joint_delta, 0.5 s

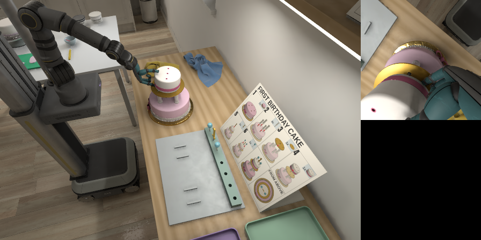R joints 60 -4 42 125 21 23 153, 494 -118 218, 95 -12 -29, -29 3 -96, 49, tips 13 -2 104, 13 84 106, 5 36 62. Torso joints 530. Base. Camera 473 -936 882, 10 63 -77, 98 -21 -4

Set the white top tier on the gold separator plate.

R502473492500498559506508t500500500i500519491m500500500
